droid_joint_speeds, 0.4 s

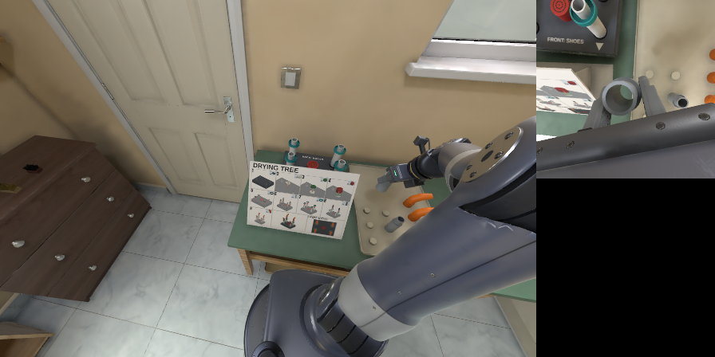R joints 33 20 96 26 50 -65, 476 -181 282, 42 13 -90, 31 -95 1, 37. Torso joints 508. Base. Head 10 51. Camera 16 166 769, 63 11 -77, 17 -99 0

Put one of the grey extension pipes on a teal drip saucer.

[-0.59, 0.07, -0.17, -0.30, -0.18, 0.92, 0.75, 0.000, 0.000, 0.000, 0.000, 0.00, 0.00]
